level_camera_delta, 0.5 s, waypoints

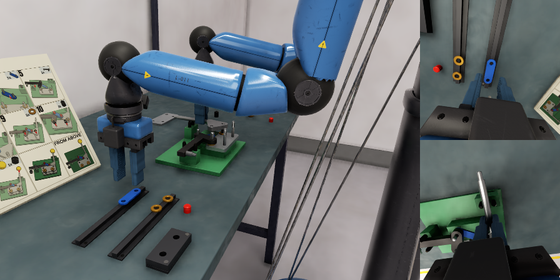R -17 305 927, 0 100 0, 37 0 93, 11. L -156 318 589, 0 100 0, -93 0 38, 33. Base. Camera 379, 1 37 93, 100 -3 0

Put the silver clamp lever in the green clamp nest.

R499508500500502499489 L500500500 B500500500
